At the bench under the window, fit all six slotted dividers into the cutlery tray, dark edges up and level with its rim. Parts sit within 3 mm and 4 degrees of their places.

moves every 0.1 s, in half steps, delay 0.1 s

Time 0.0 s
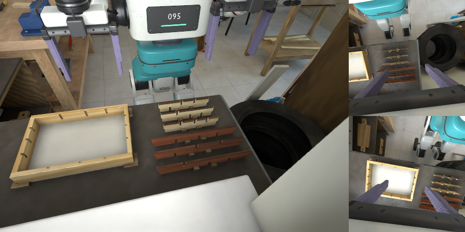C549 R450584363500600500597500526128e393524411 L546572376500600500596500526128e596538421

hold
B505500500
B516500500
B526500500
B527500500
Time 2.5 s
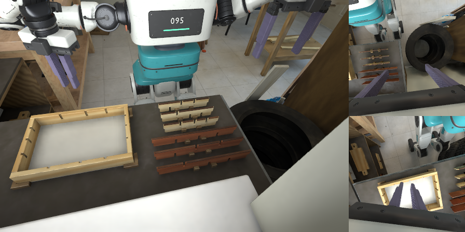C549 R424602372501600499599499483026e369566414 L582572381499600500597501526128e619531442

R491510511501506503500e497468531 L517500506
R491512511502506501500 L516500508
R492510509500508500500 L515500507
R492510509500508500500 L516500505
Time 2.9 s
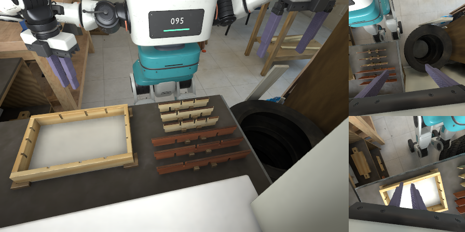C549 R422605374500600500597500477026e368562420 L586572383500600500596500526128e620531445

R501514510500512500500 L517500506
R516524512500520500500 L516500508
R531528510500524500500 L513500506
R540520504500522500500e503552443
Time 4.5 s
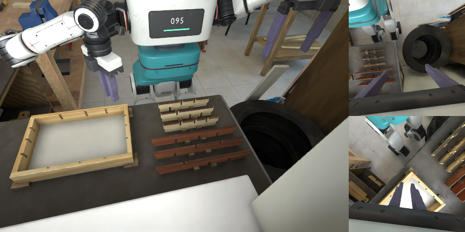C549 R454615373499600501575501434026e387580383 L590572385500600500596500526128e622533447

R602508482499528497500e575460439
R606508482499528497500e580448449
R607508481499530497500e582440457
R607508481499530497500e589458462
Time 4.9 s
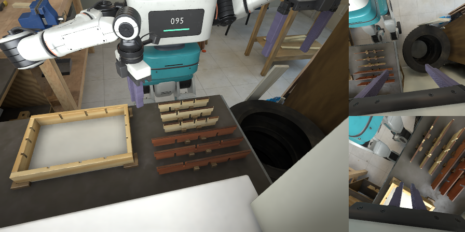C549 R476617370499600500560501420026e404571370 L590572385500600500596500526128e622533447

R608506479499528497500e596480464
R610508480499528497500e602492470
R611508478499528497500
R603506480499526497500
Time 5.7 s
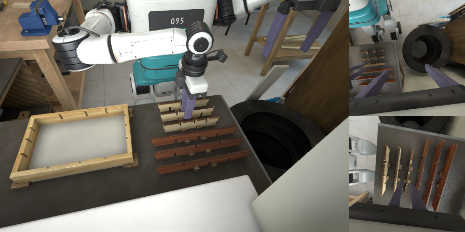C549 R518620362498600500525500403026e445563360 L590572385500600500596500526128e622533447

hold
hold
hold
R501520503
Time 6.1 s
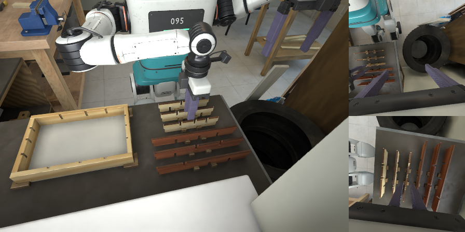C549 R521620361500600500523500403026e447564360 L590572385500600500596500526128e622533447

R502542504
R501558503500502500500
R502560501
R500550500
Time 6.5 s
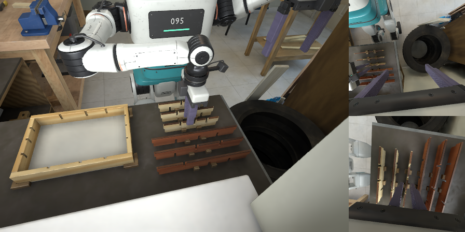C549 R521630362500600500522500403026e446568359 L590572385500600500596500526128e622533447

R500534500
R500516500
hold
hold
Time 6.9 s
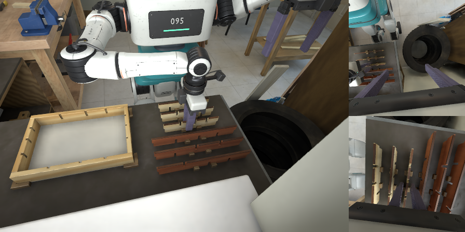C549 R521636362500600500522500402026e446572359 L590572385500600500596500526128e622533447

R500500500500500500474
hold
hold
hold
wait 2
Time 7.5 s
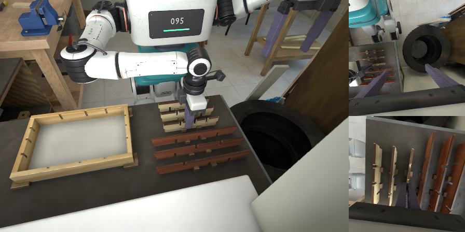C549 R521636362500600500522500402006e446572359 L590572385500600500596500526128e622533447

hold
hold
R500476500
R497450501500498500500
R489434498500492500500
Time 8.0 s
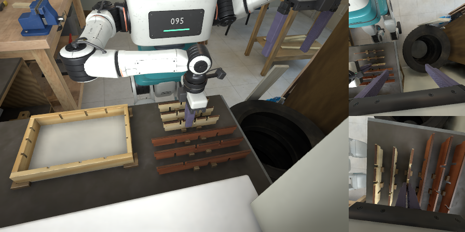C549 R521632362500600500522500403005e446571359 L590572385500600500596500526128e622533447

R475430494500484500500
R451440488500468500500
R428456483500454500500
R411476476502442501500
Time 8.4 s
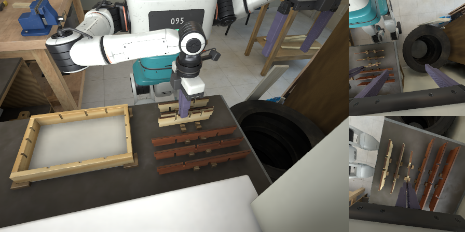C549 R515620360501600500535499406005e441564360 L590572385500600500596500526128e622533447

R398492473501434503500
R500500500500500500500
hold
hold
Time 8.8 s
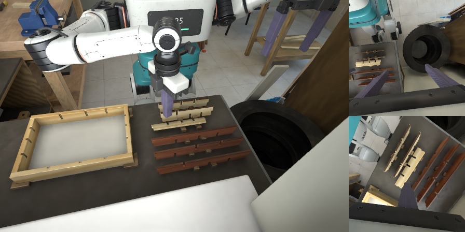C549 R505617358502600500556499417000e428565361 L589571385500600500597500526128e622533447

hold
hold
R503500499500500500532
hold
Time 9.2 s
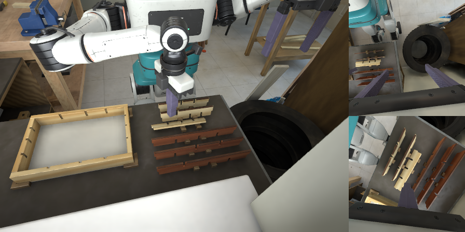C549 R506617358501600500555499416000e432565361 L590572385500600500596500526128e622533447

R500500500
hold
hold
hold
hold
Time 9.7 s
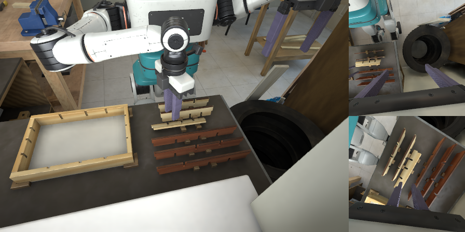C549 R506617358501600500555499416032e432565361 L590572385500600500596500526128e622533447

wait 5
R515510507500510500468
R532522513500520500500
R546532517501528503500
R551536521502534501500
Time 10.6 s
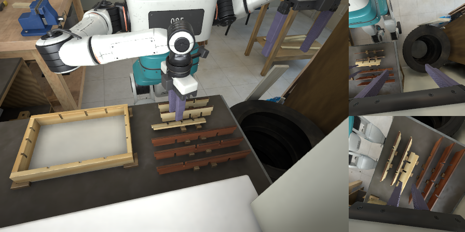C549 R510620359501600500546500411032e435565360 L590572385500600500596500526128e622533447

R546540520500532500500
R540538516498526499500
R527530510498516499500
R516524505500510500500
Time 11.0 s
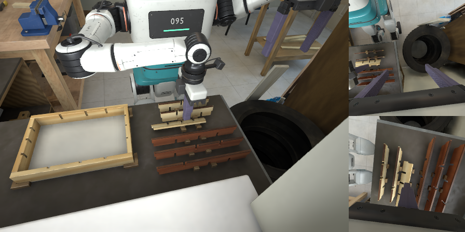C549 R520628363500600500526500403000e445568359 L590572385500600500596500526128e622533447

R506518502
R502512501
R500506500
R500502500
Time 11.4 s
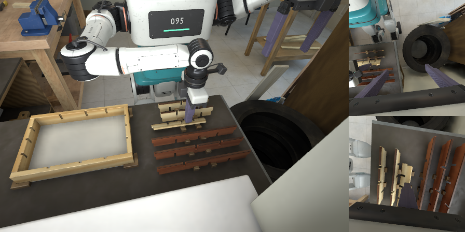C549 R521631364499600500523500403000e447570359 L590572385500600500596500526128e622533447

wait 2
R500502500
R500506500501500498500
R500508500
R500508500
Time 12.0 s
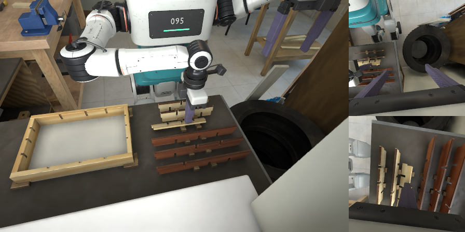C549 R521632364500600500523500403000e446571359 L590572385500600500596500526128e622533447

R501508498
R503506495
R504506493
R504508493
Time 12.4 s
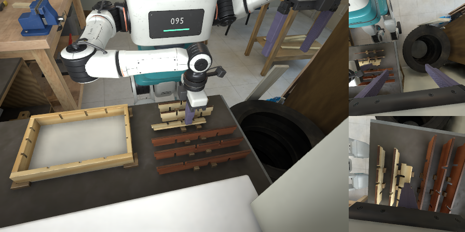C549 R522634363500600500523500403000e446572359 L590572385500600500596500526128e622533447

R504508493
R504508493
R503508495
R502508497
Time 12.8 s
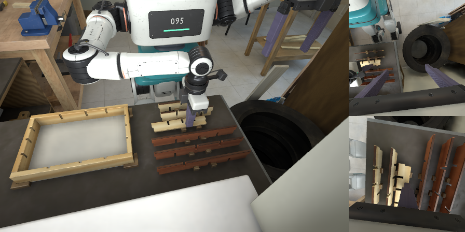C549 R523635362500600501523500403000e447572359 L590572385500600500596500526128e622533447

R502508497
hold
R500500500
hold
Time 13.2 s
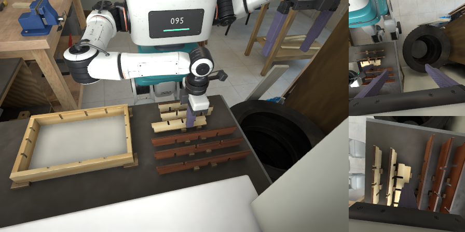C549 R523635361500600501523500403000e448572359 L590572385500600500596500526128e622533447

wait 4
R500502500
R500504500
R500508500
R500510500
hold
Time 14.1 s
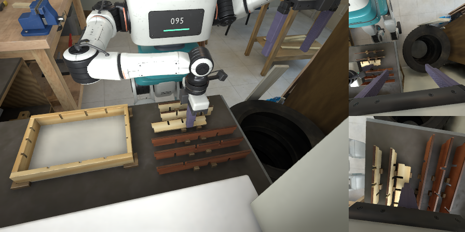C549 R523635361500600500523500403000e448573359 L590572385500600500596500526128e622533447

R501510498500500500500
R504510498
R508510495
R512510493
R513510491
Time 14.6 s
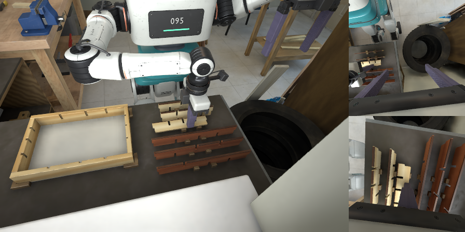C549 R524635361500600500523500403000e448572359 L590572385500600500596500526128e622533447

R513510491
R513510491
R514510492
R510512495
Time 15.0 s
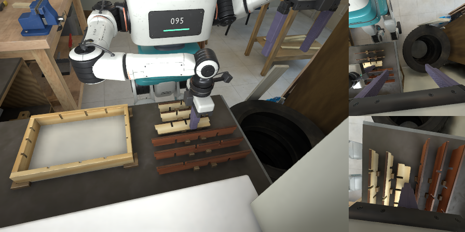C549 R526635359500600500523500403000e451572359 L590572385500600500596500526128e622533447

R505512496
R505512496
hold
hold
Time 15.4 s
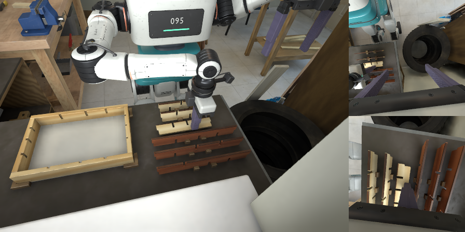C549 R527635359500600500523500403000e452572360 L590572385500600500596500526128e622533447

R504486498498500499526 L489508495500494500460
R502458497 L475518491500486500460
R489434495 L451530483500474500460
R471430493 L429542478500464500500
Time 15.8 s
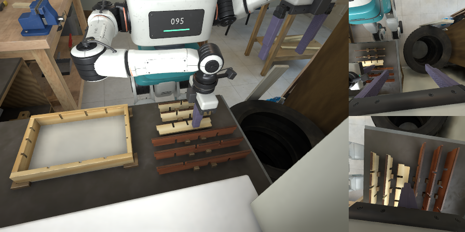C549 R527630359500600500523500403000e453570360 L586574384500600500594500534125e621533446

R443444485 L419550474502460501460e471482463
R421458478 L419550474501458503461e467480462
R414466476 L419548474499458502500
R412466475 L419550474500458500500
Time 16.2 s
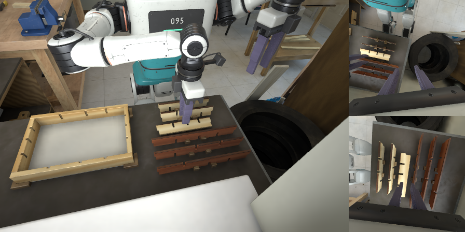C549 R514618355501600499523499403026e442565360 L569585378500600501579499561053e615529438

R411466476e418470517 L420550473499458502500
R411466476e419466522 L420550473499458502500
R411466476 L419548474499458502500
R409468475e431482527 L419548474499458502500e440490452
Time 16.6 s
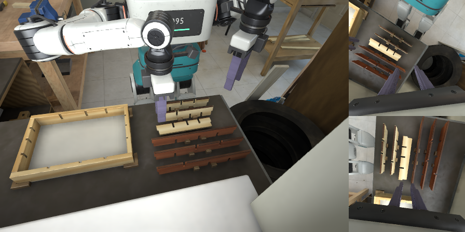C549 R497611350501600499523499403026e424560363 L554595373500600501560499580053e605527427

R411466476e432476532 L419550474499458502500e436492455
R411466476e437484531 L419548474499458502500e434498455
R412466475e442486534 L422550474500458500500e431504456
R412466475e446482537 L420550473500458500500e428508457
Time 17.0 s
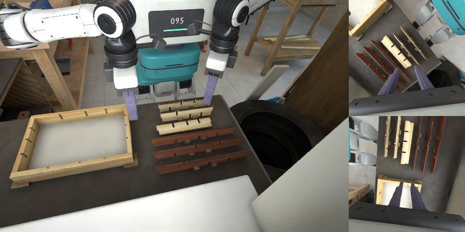C549 R475603344501600500523499403026e408556370 L534607367500600501528499596053e591525416

R411466476e451486535 L420548473499460502500e426512460
R411466476e459484535 L419548474499460502500
R411468476e461488535 L419550474499458502500
R415468477e468490532 L423550475499460502500
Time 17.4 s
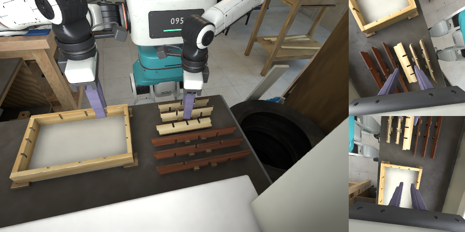C549 R455595339501600500523500403026e397553378 L516618361500600502496498600053e574528407

R437476484e481486523 L444546481500470500500
R462484490 L467542488500482500500
R484492495 L484534495497492501500
L497526498497498501500
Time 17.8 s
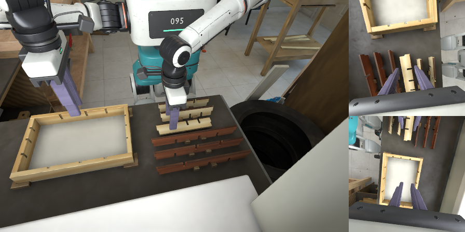C549 R443591336501600500523500403026e392551383 L505627358500600502477498597053e561534402

R500500500 L500514500
hold
L500500500
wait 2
L500508500
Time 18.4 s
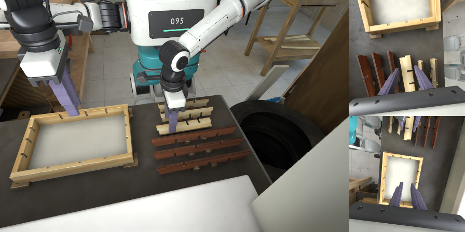C549 R443591336500600500523500403026e392551383 L505630358500600501477499597053e560535401

L503518499
L502524501500498500500
L500526500
L500526500
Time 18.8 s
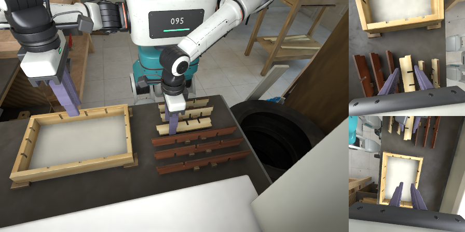C549 R443591336500600500523500403026e392551383 L505634358499600501476499597053e560537400

L502524501
L500518500
L500512500
Le505508496
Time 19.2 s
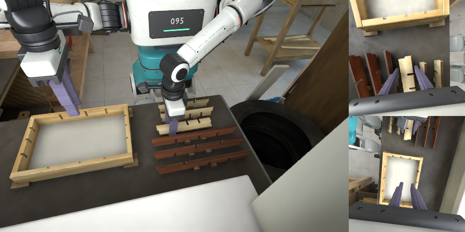C549 R443591336500600500523500403026e392551383 L505639358500600501476499597053e560539399

hold
hold
L500500500500500500460
L500500500500500500460
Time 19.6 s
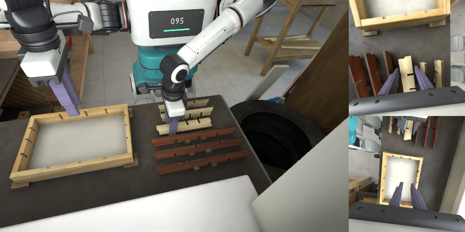C549 R443591336500600500523500403026e392551383 L505639358500600501476499597053e560540398

L500500500500500500460
L500500500500500500460
L500500500500500500490
L500500500500500500490
L500500500500500500490
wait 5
R500498500500500500504 L500466500
R500496500e501492503 L499432502
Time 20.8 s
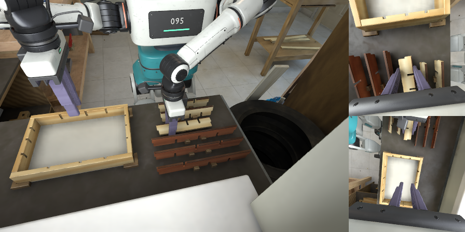C549 R443591336500600500523500403026e392551383 L505639358499600501476499597043e560540398

R507494504503504495500e501486506 L500416500500494500500
R513496509505512489500e496494507 L503418499501484498500
R527500513508524479500e487508509 L508434495503468499500
R541506517513534468500e481516511 L512454493502454501500
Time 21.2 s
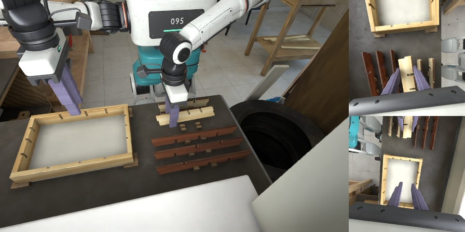C549 R445590337504600502519501402030e391549384 L506623358500600501470499596043e562533403

R549506520515538465500 L515466491500448500500
R549506520518538464500 L516468494499446497500
R549504520521536464500 L516468494499446497500
R548504518523536465500 L514468492500448500500
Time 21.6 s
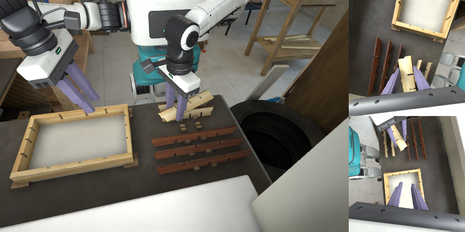C549 R453591340526596507496508400030e387554387 L508615356499600501442498581043e562528406

R548502518526534467500 L514466492500448500500
R548502518529532466500 L516466494501448498500
R546502517530532467500 L516468494501446498500
R545502519533530467500 L515466491498446499500
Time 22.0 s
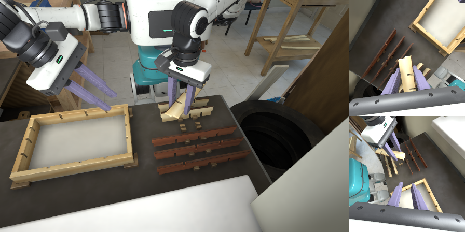C549 R465592345556582514473534410030e382560391 L512606355499600501412499547043e562524409

R546500520535528468500 L514466492498448499500e501490510
R546500517537526469500 L514466492501448498500
R544500516538522470500 L517468492501446498500
R543498518539520468500 L514470492498450499500
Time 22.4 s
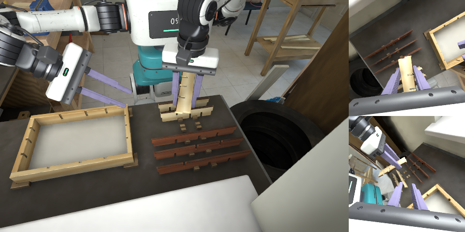C549 R474592348574565518467559426030e379566394 L515600354500600500401500513043e561521411

R542498520541520469500 L510476495498462499500e505496503
R541498517543518470500 L507484497500476500500e509504496
R541498517543514470500 L504494498
R540498519544510471500 L503500499500498500500
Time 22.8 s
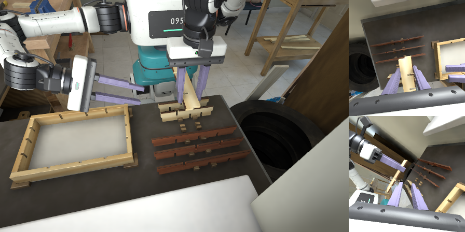C549 R485592353591536522476587457030e377570397 L517594352500600500402500478043e562520413

R540496519544508471500
R540496516543506473500 L500500500
R533498512533504478500
R527500510520502487500
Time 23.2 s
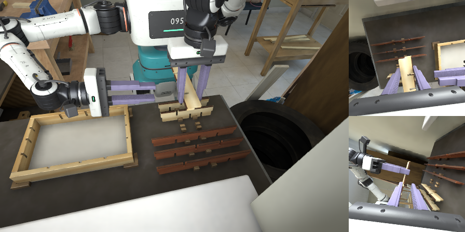C549 R494591356597508523494599490030e378574395 L518594352500600500403500477043e562520413

R527500510509500494500
R531500508
R533500507
R531500508e512492481
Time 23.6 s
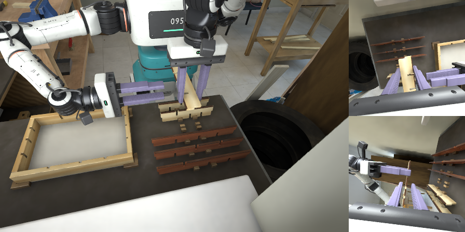C549 R499591358597499523501600500030e380576392 L518594352500600500403500478043e562520413

R523500505e510494488
R515500502
hold
R502498501
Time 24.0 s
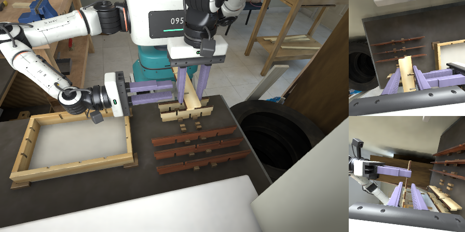C549 R505591359597500523500600500030e382575389 L518594352500600500403500478043e562520413

hold
hold
hold
R511500502
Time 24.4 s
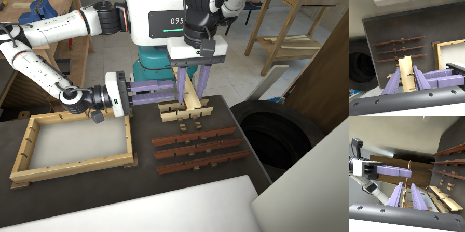C549 R505591360597500523500600500030e382575389 L518594352500600500403500478043e562520413

R521502504499502502500
R529502507498502503500
R531500508
R531500508
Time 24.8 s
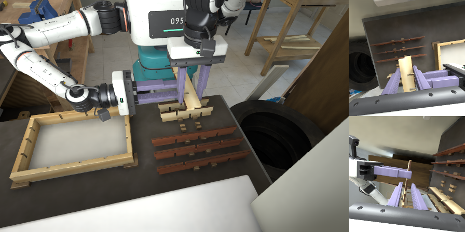C549 R510591361598501522499600499030e383575388 L518594352500600500403500478043e562520413

R527502506
R520500506
R514500504
hold
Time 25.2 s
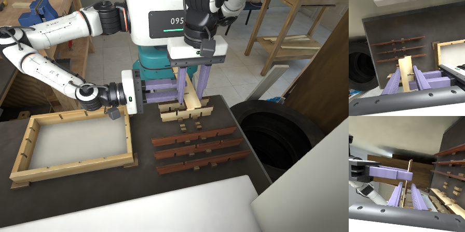C549 R515591362598501522499600499030e386576385 L518594352500600500403500478043e562520413

hold
hold
R500500500500502500470
hold
R500500500500500500500
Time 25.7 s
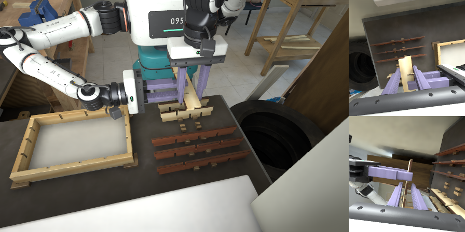C549 R516591362598501521499600499030e386576384 L518594352500600500403500478043e562520413

hold
hold
hold
L500498500501500498500
hold
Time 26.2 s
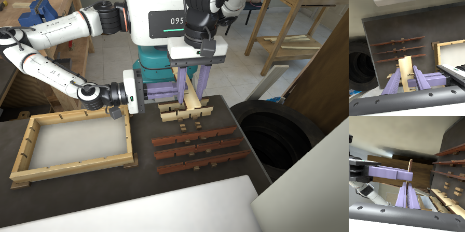C549 R516591362598501521499600499006e386576384 L518594352500600500403500478043e562520413

hold
L500500500500500500520
hold
hold
